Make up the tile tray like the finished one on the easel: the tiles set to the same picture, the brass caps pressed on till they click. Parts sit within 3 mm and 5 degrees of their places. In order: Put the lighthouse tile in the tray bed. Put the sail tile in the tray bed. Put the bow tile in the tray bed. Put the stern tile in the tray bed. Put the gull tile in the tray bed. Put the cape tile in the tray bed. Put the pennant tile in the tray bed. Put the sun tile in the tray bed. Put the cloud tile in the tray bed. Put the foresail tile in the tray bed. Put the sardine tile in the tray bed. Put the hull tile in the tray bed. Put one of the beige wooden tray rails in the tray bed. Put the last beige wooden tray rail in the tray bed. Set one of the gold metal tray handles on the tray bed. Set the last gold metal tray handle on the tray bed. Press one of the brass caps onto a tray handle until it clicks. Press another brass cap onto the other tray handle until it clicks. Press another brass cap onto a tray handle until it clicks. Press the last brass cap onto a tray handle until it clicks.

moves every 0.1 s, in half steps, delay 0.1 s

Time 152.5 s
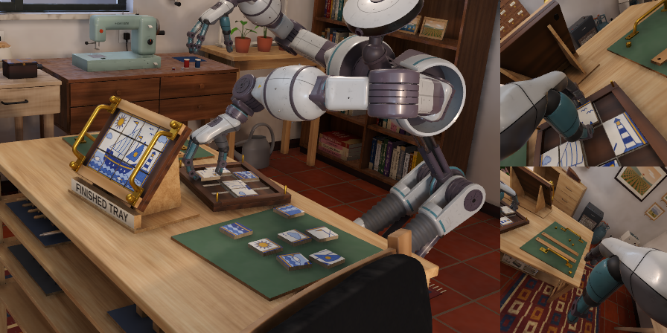C520 R471605846500600500417500444119t521486652i530630654m506630655e545604946 L480666699501600501589499546055t521480653i530405655m506405654e588588634

hold
hold
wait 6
L503502500
hold
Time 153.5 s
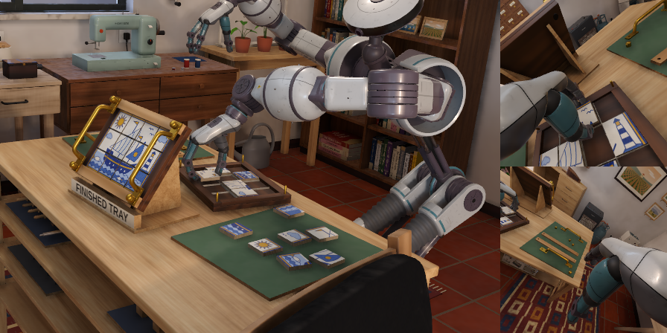C520 R471605846500600500417500444119t521486652i530630654m506630655e545604946 L480667699500600501589499546055t521480653i530405655m506405654e588588634

hold
L501500499
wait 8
Lt500497500i500502500
Lt500499500i500501500m500501500
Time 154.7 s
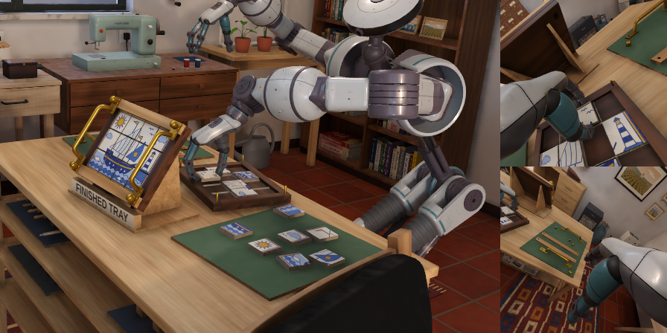C520 R471605846500600500417500444119t521486652i530630654m506630655e545604946 L480667699500600501589499546055t521480653i530405655m506405654e588588634

Lt500501500i500499500m500499500
hold
Lt500501500i500498500m500498500
Lm500498500
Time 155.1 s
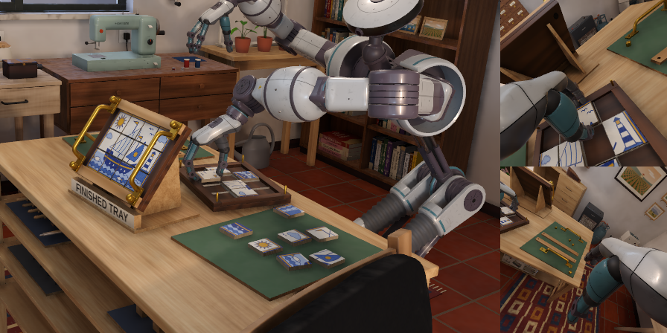C520 R471605846500600500417500444119t521486652i530630654m506630655e545604946 L480667699500600501589499546057t521481653i530405655m506404654e588588634

Lt500505500i500495500m500495500
Li500494500m500495500
hold
hold
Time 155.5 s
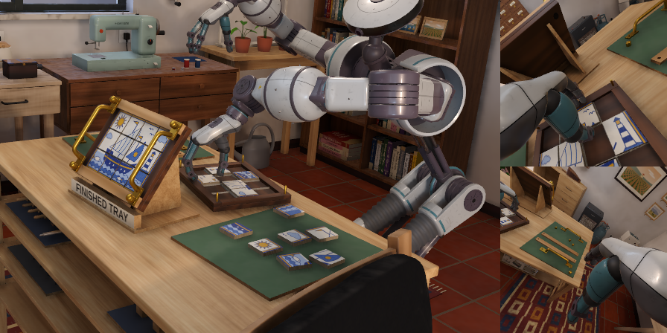C520 R471605846500600500417500444119t521486652i530630654m506630655e545604946 L480667699500600501589499546065t521485653i530400655m506399655e588588634

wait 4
L500498500
L500494500
L500486500
L500482500
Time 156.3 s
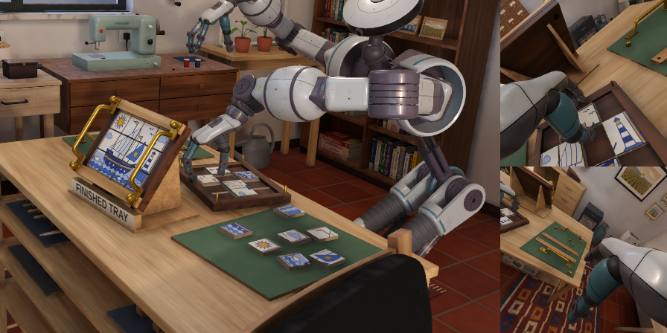C520 R471605846500600500417500444119t521486652i530630654m506630655e545604946 L480666699500600501589499546068t521486653i530398655m506398654e588588634

L501478499
L506476497
L515478489e521486495
L525484482500498500500e531488490
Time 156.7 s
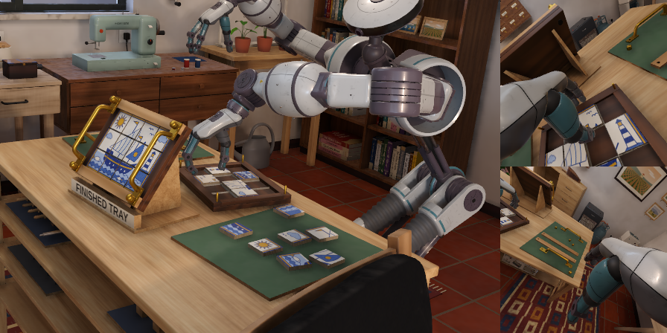C520 R471605846500600500417500444119t521486652i530630654m506630655e545604946 L481662699500600501589499546068t521486653i530398655m506398654e590587634

L537490474
L545494468500496500500
L553500459500494500500
L557500455499492501500e567508477
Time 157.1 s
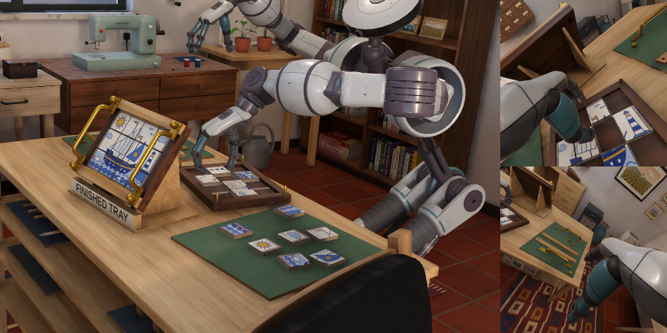C520 R471605846500600500417500444119t521486652i530630654m506630655e545605946 L489659693500600501588499548068t521486653i530398655m506398654e602587629

L564500450499492501500e578508476
L571498448499490499500e587514476
L576500445499490499500e592522478
L576500445499490499500e595524481
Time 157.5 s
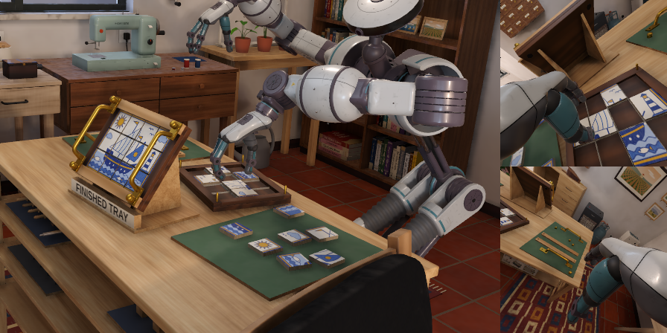C520 R471606846500600500417500444119t521486652i530630654m506630655e545605946 L504659682499600501584501553068t521486653i530398655m506398654e620591624

L578496444497490500500e598522486
L579500445499490499500
L574500448499490499500e593544492
L567500450499490499500e586546497
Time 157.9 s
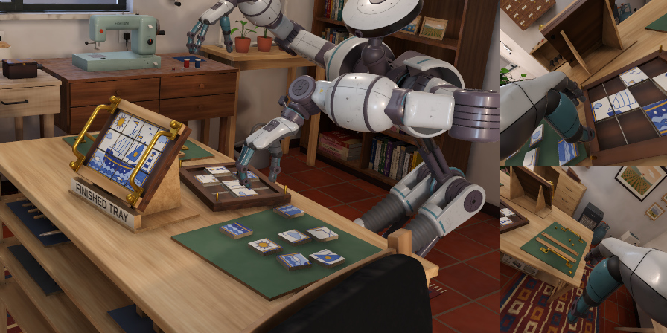C520 R471605846500600500417500444119t521486652i530630654m506630655e545605946 L518659671498600499581502559068t521486653i530398655m506398654e637595622

L560504454499492499500e582534501
L553506462499494499500
L541504470
L531510474500498500500
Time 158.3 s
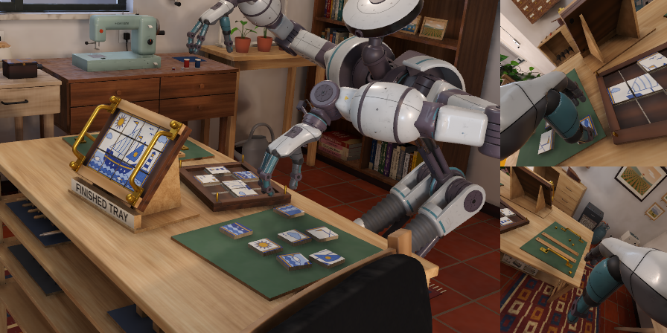C520 R471605846500600500417500444119t521486652i530630654m506630655e545605946 L532660661498600499577502563068t521486653i530398655m506398654e655603622

L522520482
L515526489
L507530495
L501530499
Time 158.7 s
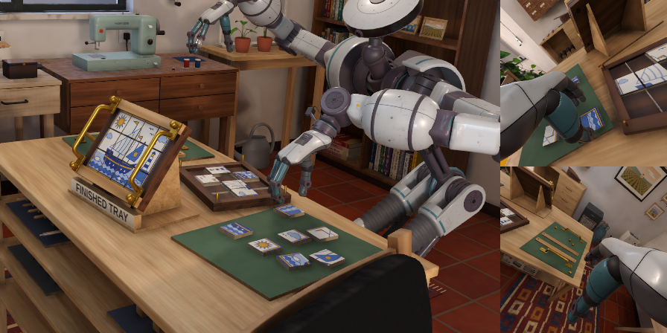C520 R471605846500600500417500444119t521486652i530630654m506630655e545605946 L537664657498600499577502564068t521486653i530398655m506398654e663608623

L500526500
L500522500
L500518500
L500516500
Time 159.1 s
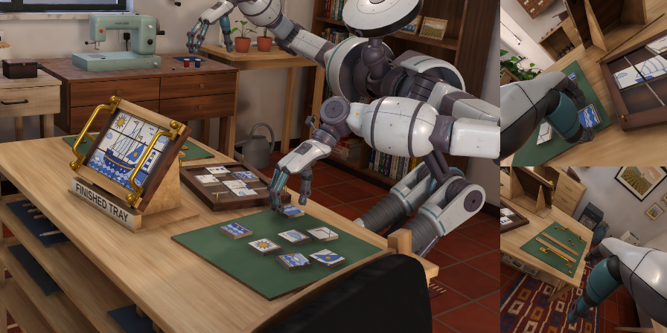C520 R471605846500600500417500444119t521486652i530630654m506630655e545605946 L537669657498600499577502564068t521486653i530398655m506398654e663608623

L500512500
L500508500
L500504500
hold
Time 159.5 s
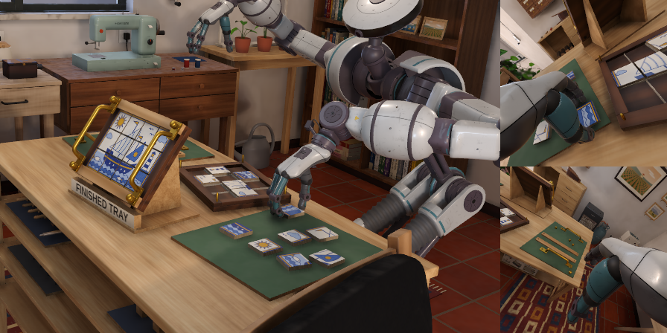C520 R471605846500600500417500444119t521486652i530630654m506630655e545605946 L537671657498600499577502564068t521486653i530398655m506398654e663609623

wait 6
L500502500t500497500i499501500m500501500
L500504500t500493500i499505500m500505500
Li500508500m500508500
Li500511500m500511500
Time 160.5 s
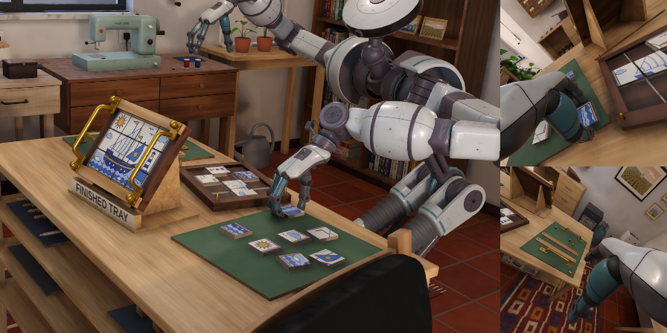C520 R471605846500600500417500444119t521486652i530630654m506630655e545605946 L537672657498600498577503564061t521482653i530400655m506401655e663609623

Lt500501500i500505500m500505500
L499504501i500506500m500499500
Lt500498500i500502499m500501499
L501504501t501493499i500504499m500503499
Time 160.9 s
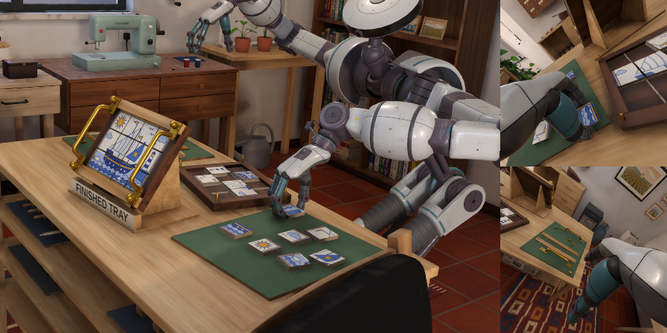C520 R471605846500600500417500444119t521486652i530630654m506630655e545605946 L537672657498600498577503564057t521483653i529406655m506405655e662609623

hold
L500502500t501494500i500505500
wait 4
L501500501
hold
L500500500
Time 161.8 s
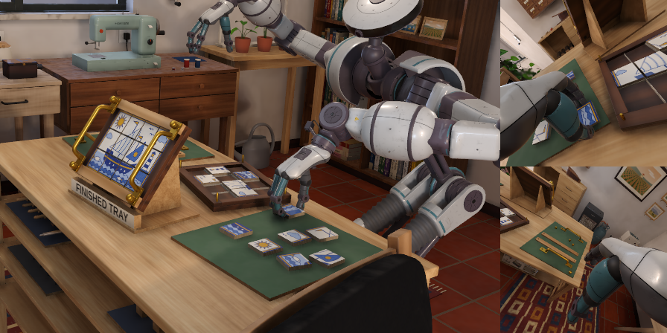C520 R471605846500600500417500444119t521486652i530630654m506630655e545605946 L537672657498600498577503564055t522481653i530406655m506406654e663609623

L500498500
L500496500
L500496500
L500496500
